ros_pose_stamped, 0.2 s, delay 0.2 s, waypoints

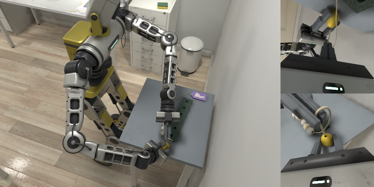R 481 -250 23, 32 74 -59, 92 -39 0, 36. L 481 -245 105, 28 -84 -47, 95 32 0, 3. Base. Camera 534 -743 1021, -23 59 -77, 93 36 0
right_pose: {position: {x: 0.4811, y: -0.2499, z: 0.0226}, orientation: {x: -0.743, y: -0.492, z: -0.380, w: 0.249}}
right_gripper: {position: 0.0358}
left_pose: {position: {x: 0.4807, y: -0.2453, z: 0.1053}, orientation: {x: 0.501, y: 0.695, z: -0.299, w: 0.420}}
left_gripper: {position: 0.0028}
base: {forward: 0.0000, left: 0.0000, turn_left: 0.000}

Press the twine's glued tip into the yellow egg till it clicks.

right_pose: {position: {x: 0.4810, y: -0.2504, z: 0.0232}, orientation: {x: -0.741, y: -0.489, z: -0.384, w: 0.254}}
right_gripper: {position: 0.0259}
left_pose: {position: {x: 0.4796, y: -0.2452, z: 0.1012}, orientation: {x: 0.500, y: 0.695, z: -0.301, w: 0.419}}
left_gripper: {position: 0.0000}
